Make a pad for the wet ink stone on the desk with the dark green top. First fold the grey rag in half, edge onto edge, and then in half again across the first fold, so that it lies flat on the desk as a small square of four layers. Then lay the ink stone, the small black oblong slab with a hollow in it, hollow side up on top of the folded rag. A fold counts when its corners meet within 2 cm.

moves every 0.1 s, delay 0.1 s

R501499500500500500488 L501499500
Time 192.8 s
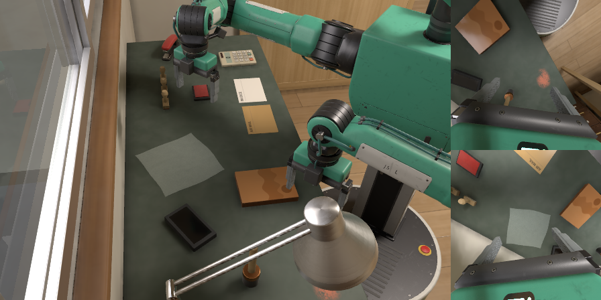C543 R481680496501600501580500440110e501656581 L551685405500600500581500441110e629640357

R499502495500505500500
R495506488500514500471
R490512480500523500500
R487517474500530500479
R486519471499533500500
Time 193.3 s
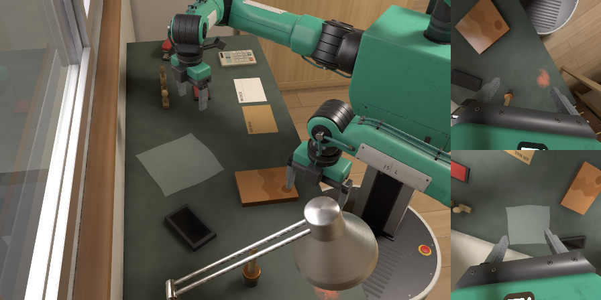C543 R478685490501600501562500422069e498654578 L551685405500600500581500441110e629640357

R486519471499534501480
R486520471500534501500e487480477 L502499501e499501502
R486521471500534500481e487475475
R484522470499537501500e488472474
R486523473499536501500e489476472
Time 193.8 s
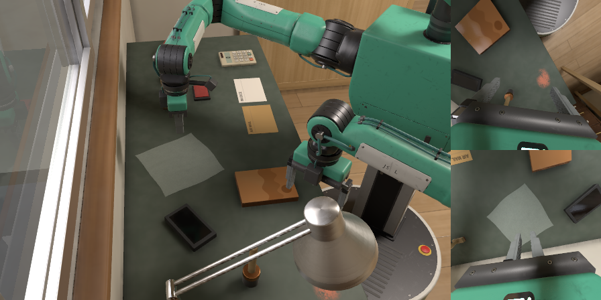C543 R468698472501600501496501400019e489642563 L551685405500600500581500441110e629640357

R487524474499535500500e489477468
R487525474499534500500e490477466
R489527475500534500500e491477463
R490528477500535500497e492480462
R491528480499532501500e494483464
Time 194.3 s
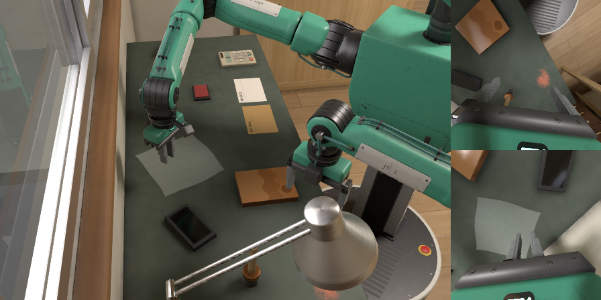C543 R461711460501600501440501420018e485632549 L551685405500600500581500441110e629640357

R493528485499528501500e495488466
R496525490500519500500e496492471
R499522494500509500500e497495475
R500514497e499496484
R500505499e500497493
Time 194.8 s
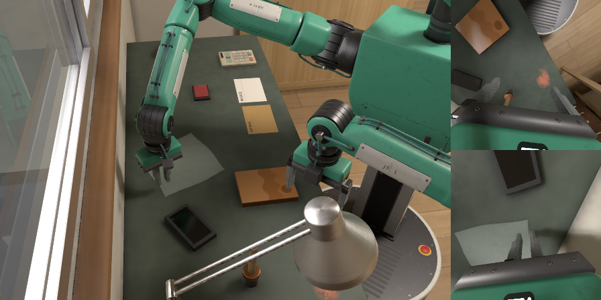C543 R458726454500600501415501447016e483625531 L551685405500600500581500441110e629640357

hold
hold
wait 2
R502498501
hold
R502498500
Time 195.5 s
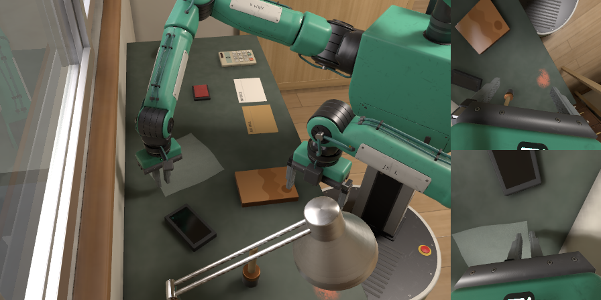C543 R458726454500600500416500446016e483625531 L551685405500600500581500441110e629640357

R502498500
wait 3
R502501499
R503503498
R503503498
R503503498
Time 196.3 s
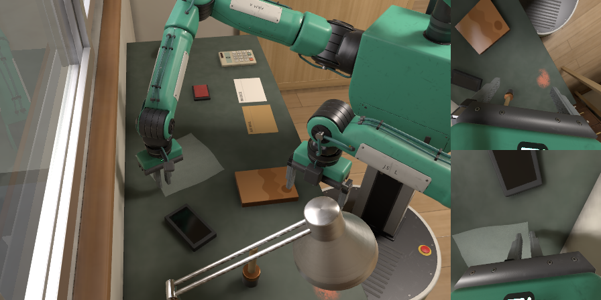C543 R458727453500600500416500446016e483625530 L551685405500600500581500441110e629640357

R504503498
R504503498
R503503498500499500500
R503504498
R503504497
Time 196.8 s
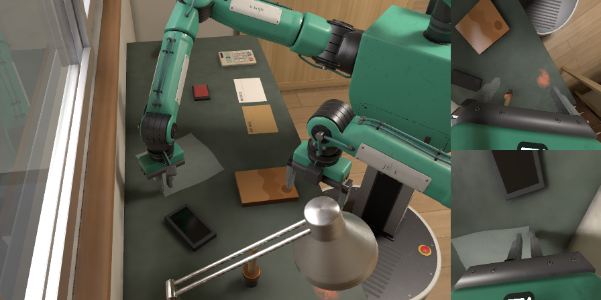C543 R460729452500600501416500446016e482625528 L551685405500600500581500441110e629640357

R503503497e500498491
R503503499e500497490
R502503500e500497490
R501504500e500497491
R501504500
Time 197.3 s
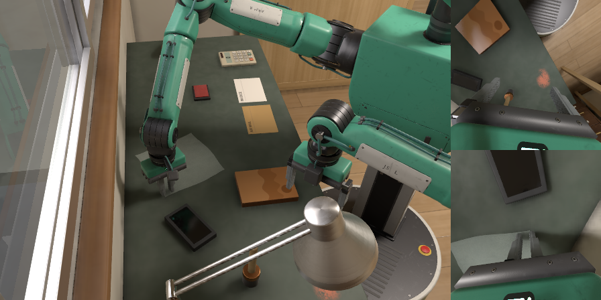C543 R460732451500600501416500446016e482624524 L551685405500600500581500441110e629640357

R501504500
R502504500
R501499501
hold
R501499500
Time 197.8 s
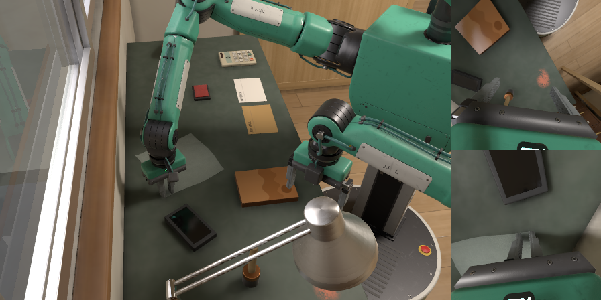C543 R460733451500600500416500446016e482624523 L551685405500600500581500441110e629640357

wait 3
R502500500
hold
R503500501
R503500502500500500495
R504500503
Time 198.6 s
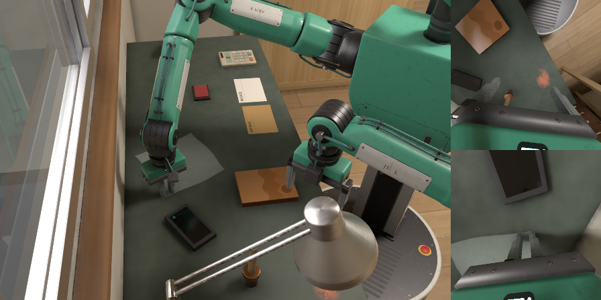C543 R461733451500600500416500446016e482624523 L551685405500600500581500441110e629640357

R504500503500500500496
R503500503
R503500503
hold
hold
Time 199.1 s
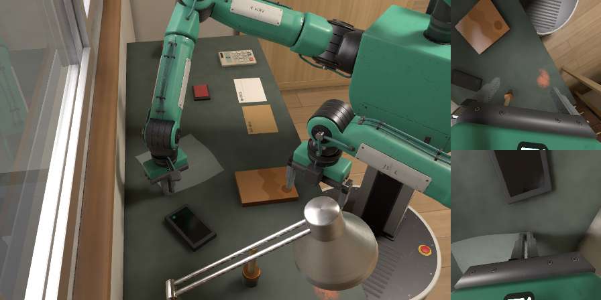C543 R462733452500600500416500446006e482623525 L551685405500600500581500441110e629640357

R502500501
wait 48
R501499501
R502496502
R503487502
R504477503500500500495
R510469506
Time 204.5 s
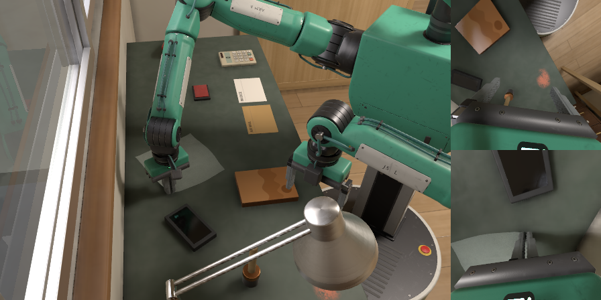C543 R463731452500600500416500446005e483622526 L551685405500600500581500441110e629640357

R517466510
R524470514
R530478518
R532487519
R532494519
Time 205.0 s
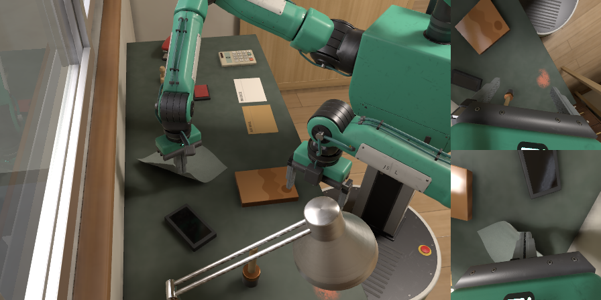C543 R473716458500600500416500446002e487617539 L551685405500600500581500441110e629640357

R526500516
R519503511
R510502506
R504500502
hold
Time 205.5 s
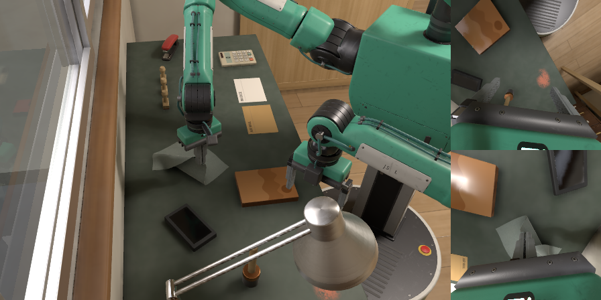C543 R484716465500600500416500446002e489618548 L551685405500600500581500441110e629640357

hold
hold
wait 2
R510502505500497501500
R519506511500494501500
R525510514500492500500
